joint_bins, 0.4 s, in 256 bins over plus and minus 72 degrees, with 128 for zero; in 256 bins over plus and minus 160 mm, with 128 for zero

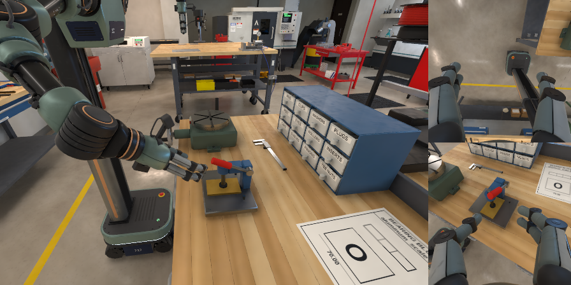R joints -22 74 51 151 -60 -12, 412 -667 202, 67 39 -63, 50 -87 0, 62, tips 0 -40 146, 12 39 146, -12 39 147. L joints -8 141 119 -46 61 -70, 411 360 457, 0 0 -100, 0 -100 0, 126, tips 0 75 145, 12 -74 147, -12 -74 147. Torso joints 937. Camera 422 -1073 499, 10 85 -51, 99 -12 -1

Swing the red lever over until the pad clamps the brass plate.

done
